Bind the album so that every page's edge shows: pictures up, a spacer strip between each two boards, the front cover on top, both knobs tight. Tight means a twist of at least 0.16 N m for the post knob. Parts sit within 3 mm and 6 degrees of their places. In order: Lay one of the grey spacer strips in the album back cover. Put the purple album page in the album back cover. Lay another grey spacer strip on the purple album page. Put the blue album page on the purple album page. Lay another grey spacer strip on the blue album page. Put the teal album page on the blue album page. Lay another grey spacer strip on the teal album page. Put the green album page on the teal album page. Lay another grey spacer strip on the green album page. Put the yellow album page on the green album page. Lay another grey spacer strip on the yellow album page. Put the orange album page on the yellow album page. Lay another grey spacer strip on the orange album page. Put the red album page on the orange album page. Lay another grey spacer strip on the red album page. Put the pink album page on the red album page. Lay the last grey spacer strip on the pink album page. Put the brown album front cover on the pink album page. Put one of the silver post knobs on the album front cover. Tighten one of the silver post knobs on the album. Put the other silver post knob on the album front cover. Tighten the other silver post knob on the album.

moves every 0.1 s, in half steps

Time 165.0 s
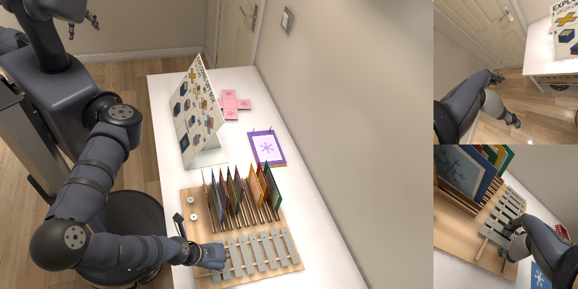C551 R512739322503600500598497522031t515524624i524570626m506570625r490540566l479539560e438632295 L377663523500600500433500426096t515512623i521394624m504394625r487393622l472396602e287619472

R498512501
R499508498
R499504498
R498504501
R496502499
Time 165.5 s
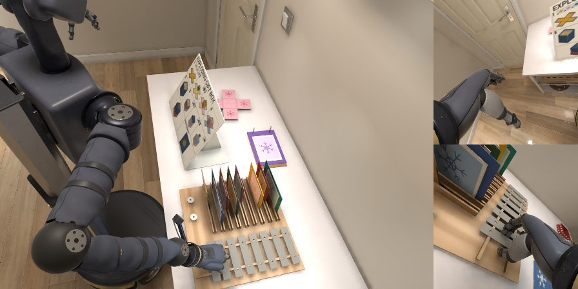C551 R512741322504600500598496522031t515524624i524570626m506570625r490540566l479539560e438634295 L377663523500600500433500426096t515512623i521394624m504394625r487393622l472396602e287619472

R493500498e502494501
R493500498
R494500500
R491500498e502492501
R491500498
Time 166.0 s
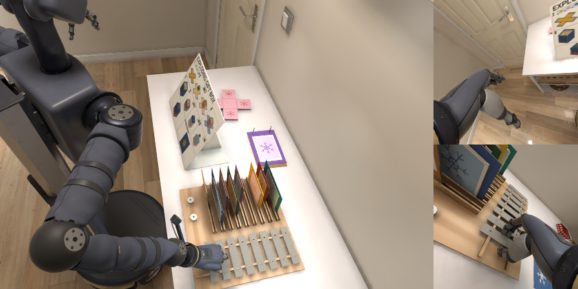C551 R510741322504600500598496522031t515524624i524570626m506570625r490540566l479539560e438632295 L377663523500600500433500426096t515512623i521394624m504394625r487393622l472396602e287619472

R493502498
Re502498499
R499504498
R502506499
R502506501
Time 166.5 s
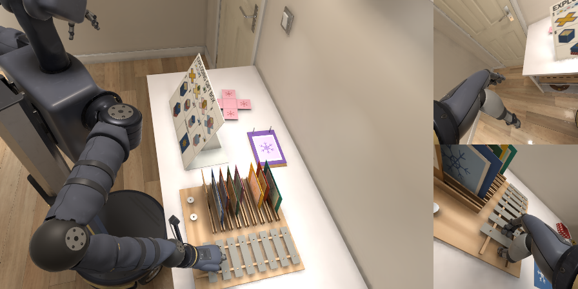C551 R509741321504600500598496522031t515524624i524570626m506570625r490540566l479539560e438632295 L377663523500600500433500426096t515512623i521394624m504394625r487393622l472396602e287619472

R500506500m500499500
R500506500
hold
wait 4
R501500502
hold
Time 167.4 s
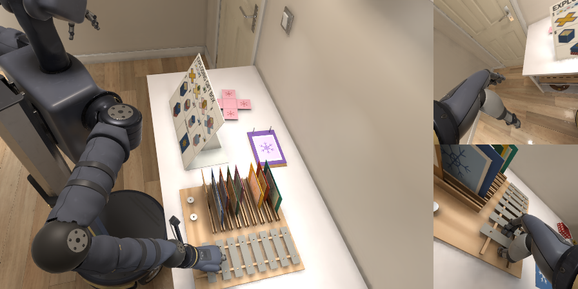C551 R509742321504600500598496522031t515524624i524570626m506569625r490540566l479539560e439633295 L377663523500600500433500426096t515512623i521394624m504394625r487393622l472396602e287619472

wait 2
Rt500505500i500494500m500495500
R499502498
Ri500494500m500495500
Rt500499500i500499500
Rt501504499i499497499m500498499r500500499l500500499
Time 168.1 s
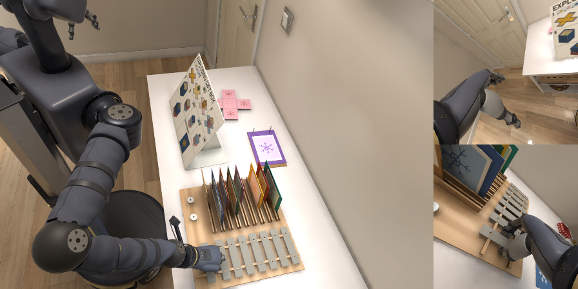C551 R509743321504600500598496522024t515526624i524565626m506565626r490540566l479539560e439633295 L377663523500600500433500426096t515512623i521394624m504394625r487393622l472396602e287619472

Rt501509498i499496499m500497499r500500497l500500497
Rt501510498i499496499
Ri500495499m500496499r500500497l501500497
Rr500500497l501501497
Rr500500497
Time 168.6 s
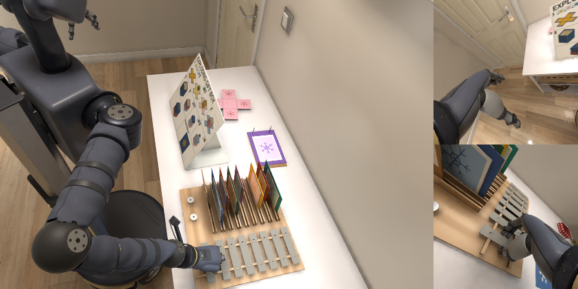C551 R509743321504600500598497522022t515527624i524564626m507565625r490540562l479539555e438633295 L377663523500600500433500426096t515512623i521394624m504394625r487393622l472396602e287619472

Rr500500497l500500498
Rr500500497l500500498
hold
hold
Rr500501498l500501498e511492501
hold
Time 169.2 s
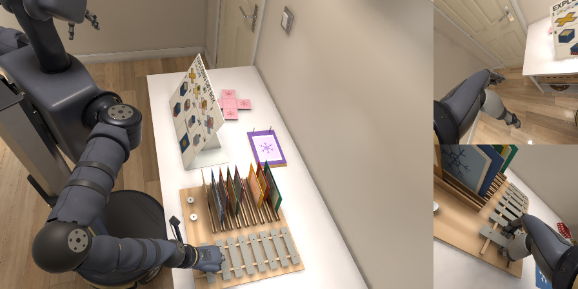C551 R509743321504600500598496521022t515527624i524564626m507565625r490540558l479540553e439633295 L377663523500600500433500426096t515512623i521394624m504394625r487393622l472396602e287619472

Re515490500
R501498502r499501499l500501499
R502492501e513484502
R504482501
R507472504500498500500r500502499
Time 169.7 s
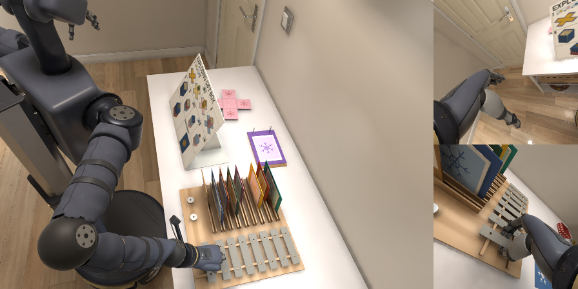C551 R510741322503600500598497522022t515527624i524564626m507565626r490542556l478541551e442629295 L377663523500600500433500426096t515512623i521394624m504394625r487393622l472396602e287620472

R514468504500496500500
R521466506
R532462509500496500500
R546458514500492500500
R559452516500490500500
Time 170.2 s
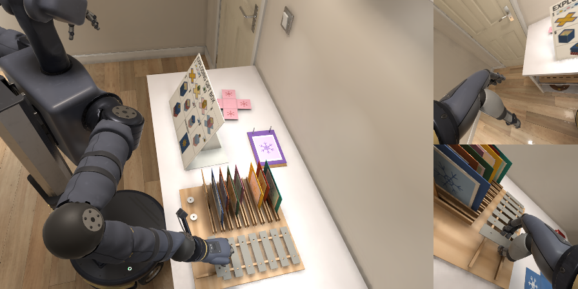C551 R517731324503600500597497526022t515527624i524564626m507565626r490543556l478541551e448620298 L377663523500600500433500426096t515512623i521394624m504394625r487393622l472396602e287620472

R567446516500490500500
R571442514502488499500
R575442515502488499500
R577442515499488498500
R576442517500488500500
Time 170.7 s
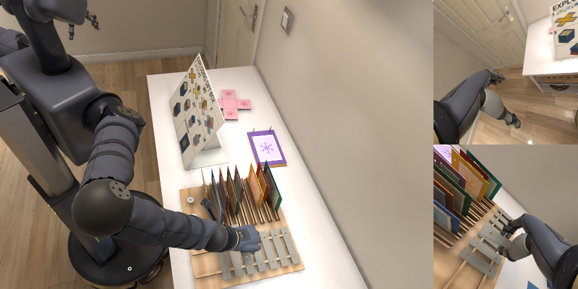C551 R536716328503600501593497536022t515527624i524564626m507565626r490543556l478541551e462609303 L377663523500600500433500426096t515512623i521394624m504394625r487393622l472396602e287620472

R574444524500486500500
R572450533499484498500
R568460547501478498500
R560474561502472499500
R553484572500468500500e553516511
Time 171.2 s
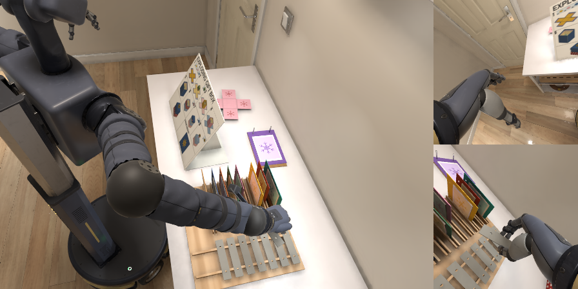C551 R555704339503600502585496553022t515527624i524564626m507565626r490543556l478541551e475605310 L377663523500600500433500426096t515512623i521394624m504394625r487393622l472396602e287620472

R549490575500468500500
R549490575500468500500
R548492578502468499500
R547490580501468498500
R546492578499466498500
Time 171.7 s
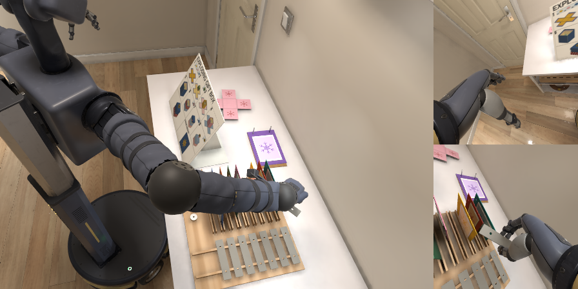C551 R568702359502600503565496576022t515527624i524564626m507565626r490543556l478541551e491612314 L377663523500600500433500426096t515512623i521394624m504394625r487393622l472396602e287619472

R542494577500466500500e554546520
R537496581502468499500
R529498585502468499500
R517506591500470500500
R508512596499472498500
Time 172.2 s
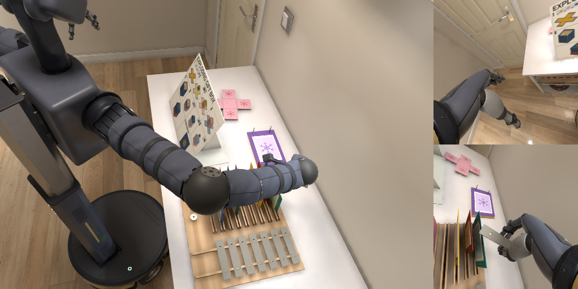C551 R576701382501600503540497592022t515527624i524564626m507565626r490543556l478541551e505626321 L377663523500600500433500426096t515512623i521394624m504394625r487393622l472396602e287619472

R502514598501472498500
R497514597502472499500
R497514595502474499500e533642540
R499514594501476498500
R496512599499474498500
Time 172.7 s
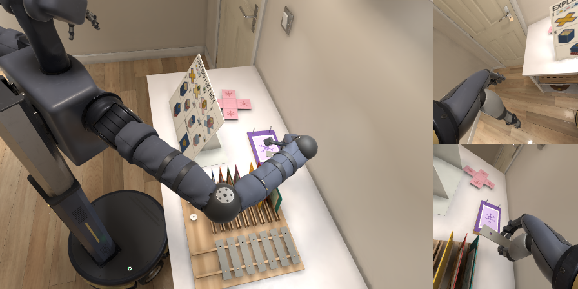C551 R576705407501600504516496599022t515527624i524564626m507564625r490543556l478541551e514657331 L377663522500600500433500426096t515512623i521394624m504394625r487393622l472396602e287619472

R494516598500472500500
R494516600500472500500
R495518597499474498500
R495522595499476498500
R494526592499480498500
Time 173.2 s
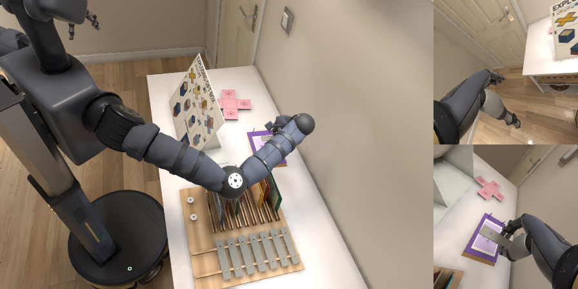C551 R575710433500600504491496600022t515527624i524564626m507564625r490543556l478541551e522672356 L377663523500600500433500426096t515512623i521394624m504394625r487393622l472396602e287619472

R491532588500486500500
R490538584502492499500
R487544581
R487546575
R485546569
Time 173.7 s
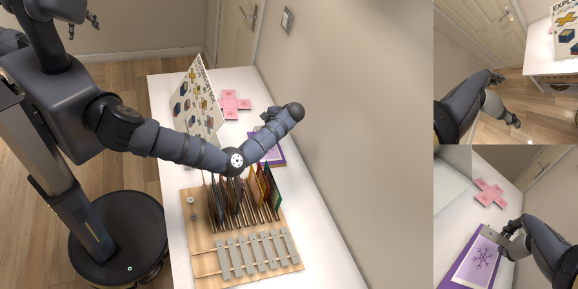C551 R572721456499600504484496599022t515527624i524564626m507564625r490543556l478541551e523677376 L377663523500600500433500426096t515512623i521394624m504394625r487393622l472396602e287619472

R489540560
R490538545
R494534529
R496530520
R496526514
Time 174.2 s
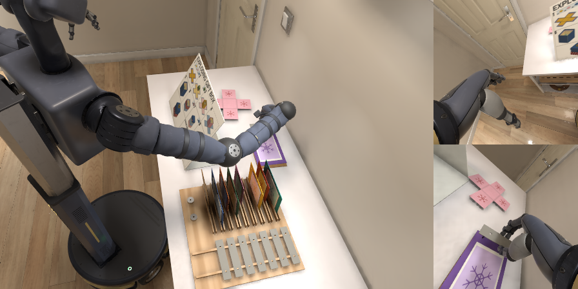C551 R569731467500600504484496599022t515527624i524564626m507564625r490543556l478541551e521680387 L377663523500600500433500426096t515512623i521394624m504394625r487393622l472396602e287619472

R498522509
R500514506
hold
R500500500
hold
hold
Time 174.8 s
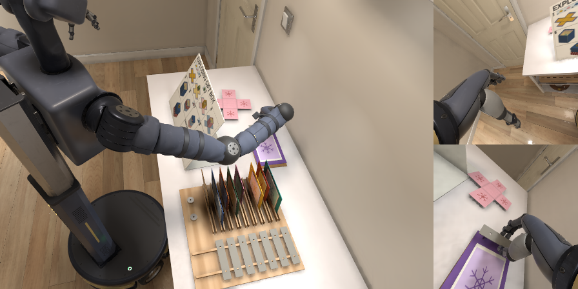C551 R569734468500600504484496599022t515527624i524564626m507564625r490543556l478541551e520680389 L377663523500600500433500426096t515512623i521394624m504394625r487393622l472396602e287619472

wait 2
R498502501
R498504499500502500500
R498504499
hold
R500502500
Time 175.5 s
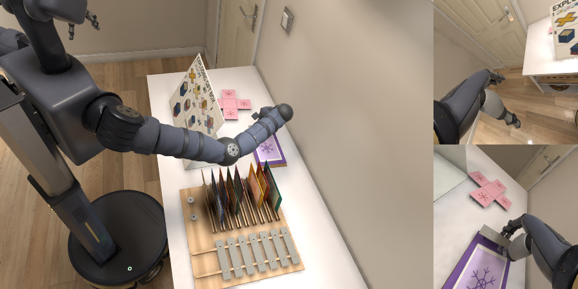C551 R569735468500600504485496599022t515527624i524564626m507564625r490543556l478541551e520681388 L377663523500600500433500426096t515512623i521394624m504394625r487393622l472396602e287619472

hold
hold
hold
R500500500500502500500
hold
R500502500
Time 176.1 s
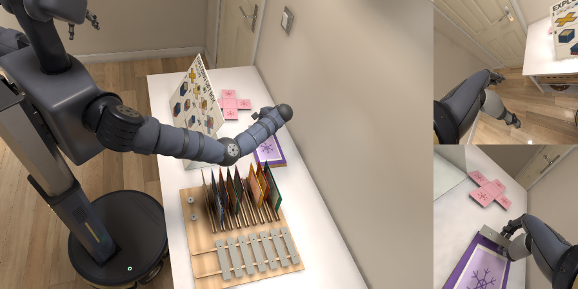C551 R569735468500600504486496599022t515527624i524564626m507564625r490543556l478541551e520681388 L377663523500600500433500426096t515512623i521394624m504394625r487393622l472396602e287619472

hold
hold
hold
R502498499
R504498499
hold
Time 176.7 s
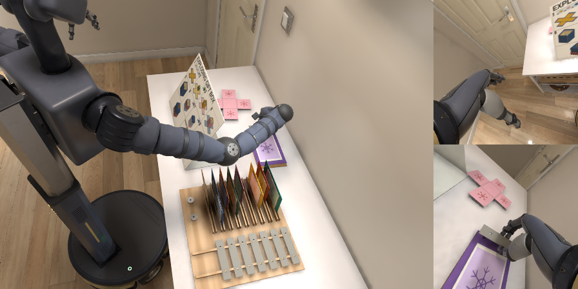C551 R569735468500600504486496599022t515527624i524564626m507564625r490543556l478541551e520681388 L377663523500600500433500426096t515512623i521394624m504394625r487393622l472396602e287619472

hold
hold
R498500501
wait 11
R498502501
R498504501
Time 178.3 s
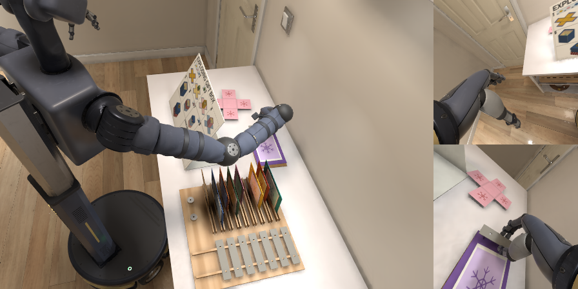C551 R569735468500600504486496599022t515527624i524564626m507564625r490543556l478541551e520681388 L377663523500600500433500426096t515512623i521394624m504394625r487393622l472396602e287619472

R500506500
R500504500
R500504500
R500504500
R500504500
